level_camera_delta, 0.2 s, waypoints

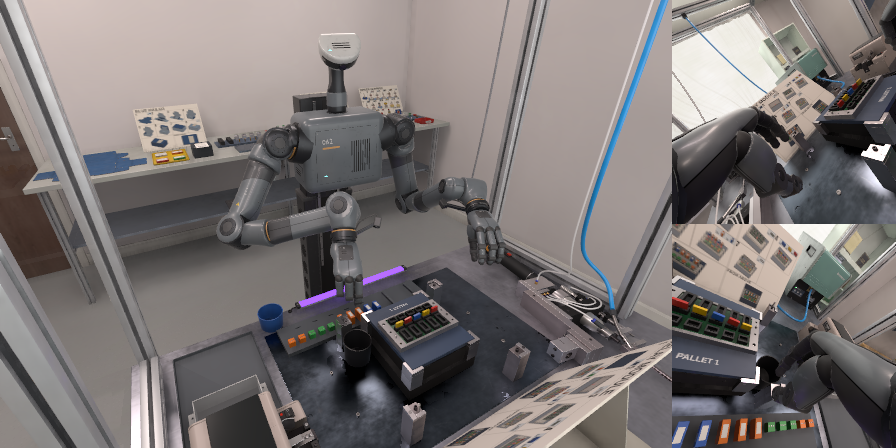R 28 552 656, 1 100 -4, 3 -4 -100, 6, tips 17 31 123, 25 62 125, 6 44 75, -13 40 67. L 379 529 782, -3 88 -47, 1 47 88, 55, tips 17 -11 124, 27 -82 125, 6 -83 125, -16 -84 121. Base. Camera 692, -1 47 88, 100 3 0

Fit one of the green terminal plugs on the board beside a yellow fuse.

R430540510503496501501t500500500i501500500m500500500r500500500 L500501500501501499501t500500500i500499500m500500500r500500500 B500500500
